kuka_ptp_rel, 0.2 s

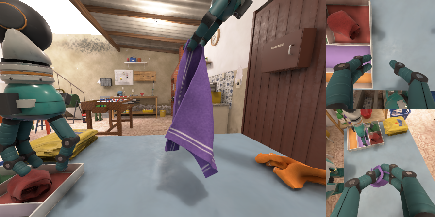R joints 92 61 -46 93 -65 82 -112, 482 -86 378, 10 60 -79, 99 -16 0, 0, tips 0 -7 144, 12 8 145, -12 7 145. L joints 112 69 -106 115 -77 66 -30, 415 208 141, 1 -1 -100, -2 -100 1, 40, tips 0 29 146, 12 -28 146, -12 -28 146. Torso joints 482. Base. Head -3 9. Camera 201 -5 276, 99 -5 -15, -5 -100 0

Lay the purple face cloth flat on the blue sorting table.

L: PTP_REL {A1 -0.67, A2 1.75, A3 0.70, A4 2.24, A5 -1.83, A6 -2.79, A7 -1.97}
L: GRIP(39.9)
